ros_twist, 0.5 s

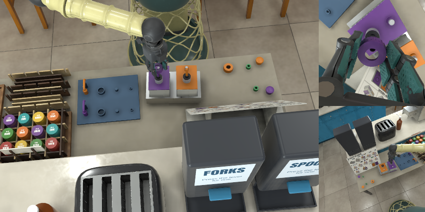R 709 -53 1022, 1 0 -100, -55 84 0, 40. Camera 1534 -12 2289, -46 -3 -89, 5 100 -5

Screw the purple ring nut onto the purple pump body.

twist: {linear: {x: -0.002, y: 0.001, z: -0.084}, angular: {x: 0.00, y: 0.00, z: 0.00}}
gripper: {position: 0.030}
